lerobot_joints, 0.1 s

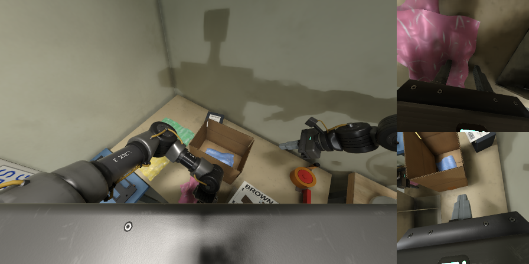R joints 77 87 -95 129 -43 2 67, 389 -363 279, 29 50 -82, 87 -50 0, 0. L joints 57 -15 -125 97 -69 -34 -10, 213 -28 19, 0 1 -100, -59 -81 -1, 50. Torso joints 901. Base. Head 0 56. Camera 122 1 785, 56 0 -83, 0 -100 0
{"right_j1.pos": 76.8, "right_j2.pos": 86.8, "right_j3.pos": -94.5, "right_j4.pos": 128.5, "right_j5.pos": -43.4, "right_j6.pos": 1.5, "right_j7.pos": 67.4, "right_grip.pos": 0, "left_j1.pos": 57.4, "left_j2.pos": -15.0, "left_j3.pos": -124.6, "left_j4.pos": 96.9, "left_j5.pos": -69.5, "left_j6.pos": -33.8, "left_j7.pos": -10.3, "left_grip.pos": 46, "t1.pos": 900.8, "forward.pos": 0.0, "left.pos": 0.0, "turn_left.pos": 0.0, "pan.pos": 0.1, "tilt.pos": 56.0}

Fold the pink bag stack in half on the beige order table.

{"right_j1.pos": 76.8, "right_j2.pos": 86.8, "right_j3.pos": -94.5, "right_j4.pos": 128.5, "right_j5.pos": -43.4, "right_j6.pos": 1.6, "right_j7.pos": 67.4, "right_grip.pos": 0, "left_j1.pos": 57.1, "left_j2.pos": -14.7, "left_j3.pos": -124.9, "left_j4.pos": 96.4, "left_j5.pos": -68.7, "left_j6.pos": -34.2, "left_j7.pos": -11.1, "left_grip.pos": 46, "t1.pos": 900.7, "forward.pos": 0.0, "left.pos": 0.0, "turn_left.pos": 0.0, "pan.pos": 0.2, "tilt.pos": 56.0}
